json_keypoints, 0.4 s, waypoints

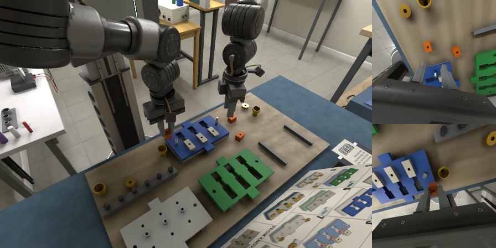R 434 -58 81, 0 0 -100, -22 -97 0, 19. L 512 157 92, 0 0 -100, 78 -62 0, 35. Camera 799 -312 554, -52 48 -71, 68 73 -1
{"right": {"points": [434.3, -57.6, 201.3, 438.5, -38.8, 81.3, 429.8, -77.1, 81.4]}, "left": {"points": [512.3, 156.8, 212.0, 534.0, 139.6, 92.1, 490.7, 173.8, 92.0]}}

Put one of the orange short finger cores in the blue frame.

{"right": {"points": [447.4, -13.2, 189.6, 449.0, -3.4, 69.6, 445.9, -23.4, 69.6]}, "left": {"points": [510.4, 195.3, 192.1, 538.0, 190.1, 72.2, 483.5, 199.7, 72.0]}}
